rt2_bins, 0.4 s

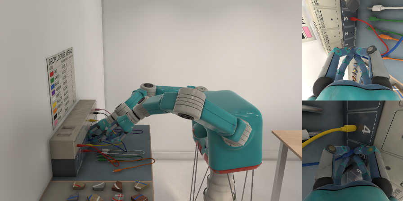R 685 -28 50, 76 1 -65, 47 -70 54, 17, tips 0 -19 121, 14 0 119, 0 12 119, -20 0 122. L 586 154 136, 76 -1 -65, -47 -70 -54, 5, tips 0 12 120, 5 0 117, 0 -6 117, -13 0 121. Base. Camera 520 1291 650, -10 -95 -29, -100 10 2

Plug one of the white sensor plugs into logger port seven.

0 96 131 143 128 128 128 185 128 128 128 132 128 130 128 131 129 128 128 128 164 99 135 128 133 121 255 128 128 128 128 128 128 128 128 128 128 128 128 128 128 128
